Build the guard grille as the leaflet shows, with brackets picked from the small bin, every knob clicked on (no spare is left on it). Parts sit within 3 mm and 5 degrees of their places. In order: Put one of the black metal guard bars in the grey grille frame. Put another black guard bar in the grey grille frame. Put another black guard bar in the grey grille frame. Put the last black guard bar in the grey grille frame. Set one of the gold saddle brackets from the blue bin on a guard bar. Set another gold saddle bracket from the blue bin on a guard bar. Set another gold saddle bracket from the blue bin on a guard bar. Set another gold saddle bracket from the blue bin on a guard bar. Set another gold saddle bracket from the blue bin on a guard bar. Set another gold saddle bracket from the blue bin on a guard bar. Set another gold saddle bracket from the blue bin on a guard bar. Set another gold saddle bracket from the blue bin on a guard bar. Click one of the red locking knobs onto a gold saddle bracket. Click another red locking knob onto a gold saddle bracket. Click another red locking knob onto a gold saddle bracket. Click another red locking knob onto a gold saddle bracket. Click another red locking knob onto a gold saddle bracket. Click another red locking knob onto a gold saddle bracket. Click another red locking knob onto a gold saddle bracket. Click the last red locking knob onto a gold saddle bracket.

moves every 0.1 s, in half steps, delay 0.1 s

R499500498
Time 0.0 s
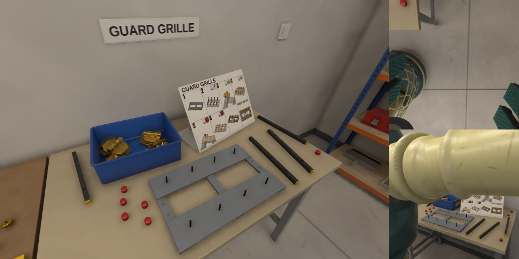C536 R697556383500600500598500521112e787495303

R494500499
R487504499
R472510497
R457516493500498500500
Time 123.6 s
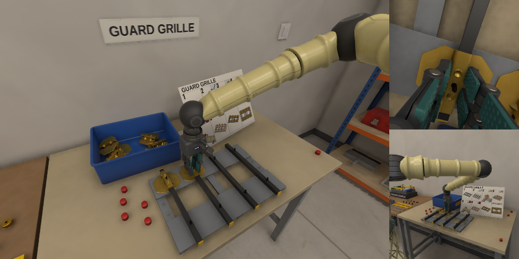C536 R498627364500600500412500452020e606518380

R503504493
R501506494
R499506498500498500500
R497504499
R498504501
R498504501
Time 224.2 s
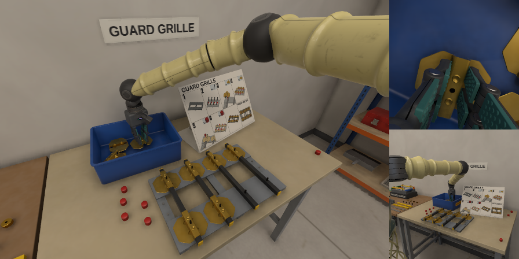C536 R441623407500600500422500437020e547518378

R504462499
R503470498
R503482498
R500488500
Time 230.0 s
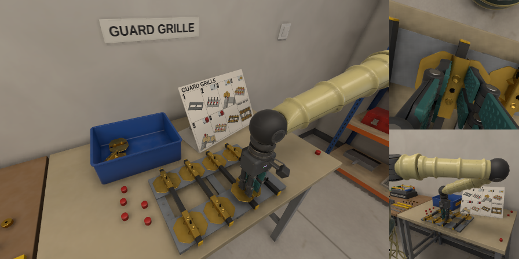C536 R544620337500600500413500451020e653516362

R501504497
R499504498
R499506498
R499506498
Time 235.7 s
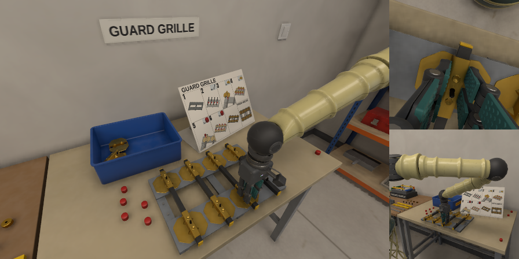C536 R544627336500600500413500451020e648516365

R499498498
hold
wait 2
R500500500500500500516
hold
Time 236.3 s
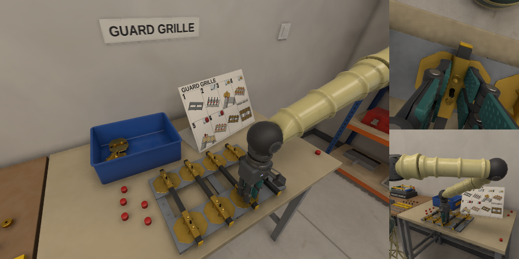C536 R544627336500600500413500451021e648516365

hold
hold
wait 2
R501494497
R501488497500500500504
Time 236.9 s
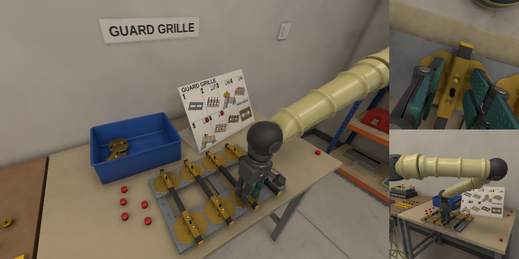C536 R544627336500600500413500451036e648516365

R501474497
R499460498
R499454498
R502456499
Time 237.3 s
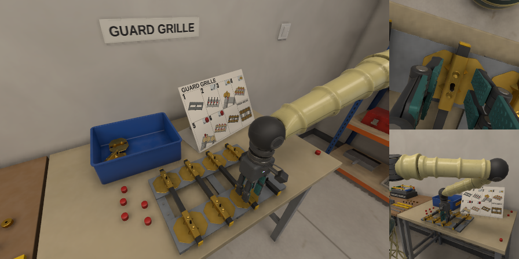C536 R544621336500600500413500451040e652516362

R500468500
R500482500
R499494498500500500503
R499498498
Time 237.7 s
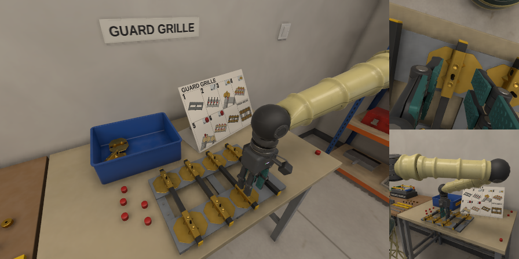C536 R544615336500600500413500451040e655517360

R500500500500500500495
hold
hold
hold
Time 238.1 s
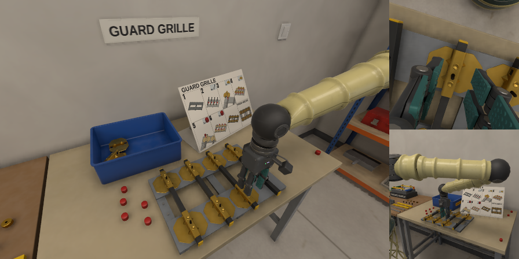C536 R544615336500600500413500451037e655517360

hold
R497492499
R494482502502502499500
R488468503501504497500
R482456505501506497503
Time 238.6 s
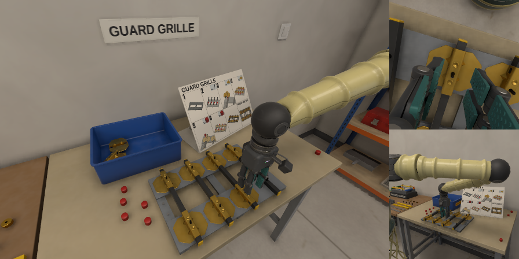C536 R543612336500600500412500452037e655517360

R472444509501510497500
R463442513499512496500
R448452520499512496495
R434466524499512496500
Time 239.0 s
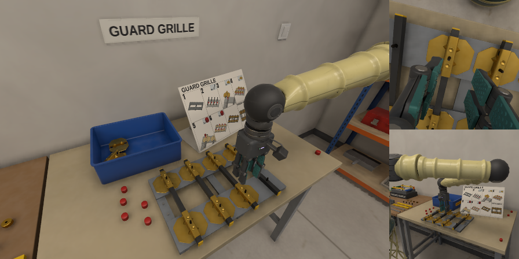C536 R537601339503600500409502459040e648517364

R424480526501514494500
R418490528502514496500
R415494527501512497500
R416496529501512497500
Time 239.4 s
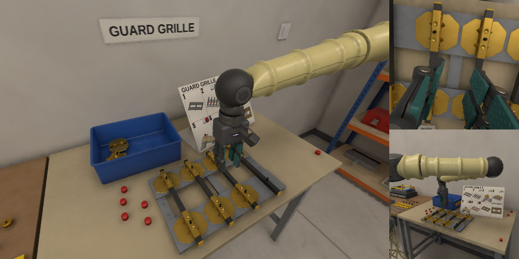C536 R520597345506600500405506468036e628512374

R416496529501514497500
R417498531502514496503
R417498531502514496500
R415500532501512497497e408484517
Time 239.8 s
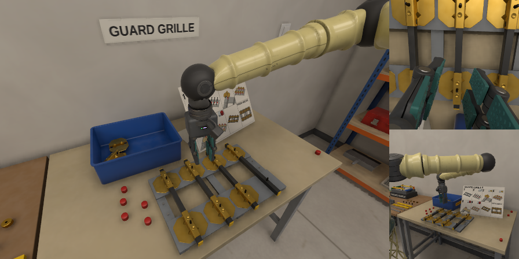C536 R502597352509600500403509478038e606506380

R413498531501512497500
R413498528501514497500
R415498532501514497500
R419498534502512496500
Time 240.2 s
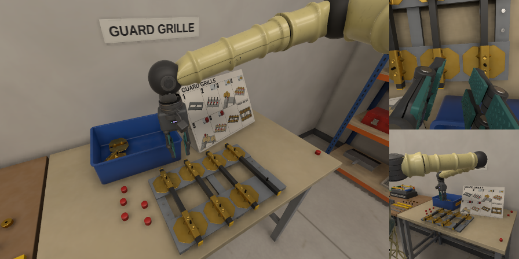C536 R483596359512599498401512488034e586503383

R420496531502512496500e418494499
R419496529501514497500
R419498529502514499503
R420496531503512498500
